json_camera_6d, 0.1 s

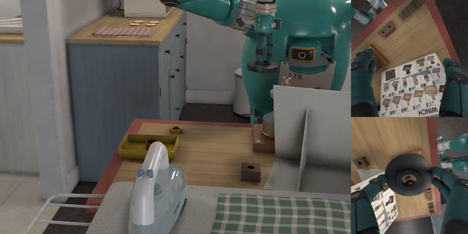R 258 -161 1443, 0 94 35, 32 -34 88, 84, tips 0 -52 146, 12 48 147, -12 50 147. L 630 -183 1347, 0 94 35, 70 25 -67, 126, tips 0 75 145, 12 -74 147, -12 -74 147. Camera 610, 0 -94 -35
{"right": {"position": [0.258, -0.161, 1.443], "rotation": [-0.946, -0.114, 0.303, 0.323, -0.336, 0.885], "gripper": 0.084, "thumb": [0.000, -0.052, 0.146], "index": [0.012, 0.048, 0.147], "middle": [-0.012, 0.050, 0.147]}, "left": {"position": [0.630, -0.183, 1.347], "rotation": [0.718, -0.247, 0.651, 0.696, 0.250, -0.673], "gripper": 0.126, "thumb": [0.000, 0.075, 0.145], "index": [0.012, -0.074, 0.147], "middle": [-0.012, -0.074, 0.147]}}

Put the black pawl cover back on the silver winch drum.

{"right": {"position": [0.292, -0.156, 1.433], "rotation": [-0.946, -0.112, 0.304, 0.324, -0.334, 0.885], "gripper": 0.070, "thumb": [0.000, -0.035, 0.145], "index": [0.012, 0.035, 0.147], "middle": [-0.012, 0.036, 0.147]}, "left": {"position": [0.630, -0.183, 1.347], "rotation": [0.718, -0.247, 0.651, 0.696, 0.251, -0.672], "gripper": 0.126, "thumb": [0.000, 0.075, 0.145], "index": [0.012, -0.074, 0.147], "middle": [-0.012, -0.074, 0.147]}}
